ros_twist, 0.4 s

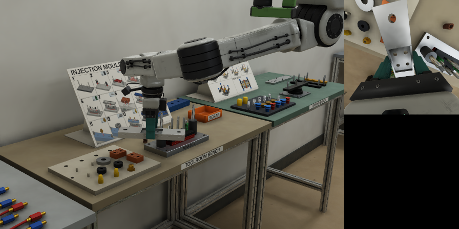R 801 57 101, 1 0 -100, 33 -95 1, 56. Base. Camera 223 1240 570, 38 -88 -30, -92 -40 2

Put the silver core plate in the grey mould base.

twist: {linear: {x: -0.128, y: -0.189, z: 0.125}, angular: {x: 0.02, y: 0.01, z: 1.29}}
gripper: {position: 0.045}
cmd_vel: {linear: {x: 0.001, y: 0.001}, angular: {z: -0.001}}
